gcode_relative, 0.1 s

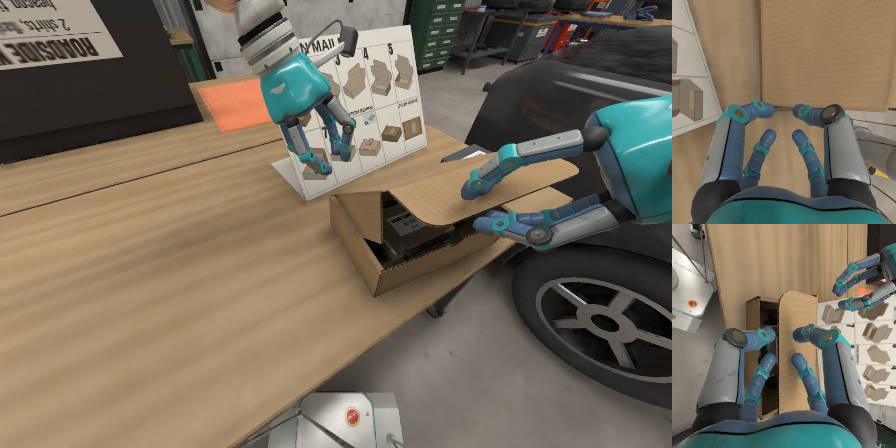R 316 -148 999, 33 61 -72, 94 -28 19, 30, tips 0 -22 123, 22 0 123, 0 21 123, -22 0 123. L 450 8 969, -5 -44 -90, -29 -85 43, 31, tips 0 22 123, 23 0 123, 0 -22 123, -23 0 123. Base. Head 0 48. Camera 155 0 1149, 67 0 -74, 0 -100 0

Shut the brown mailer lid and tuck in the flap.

T1 G91 G1 X-1.7 Y0.8 Z1.5 A-1.8 B3.7 C0.2 S28.6
T2 G91 G1 X10.6 Y-10.4 Z-8.2 A0.1 B0.4 C-0.1 S31.1
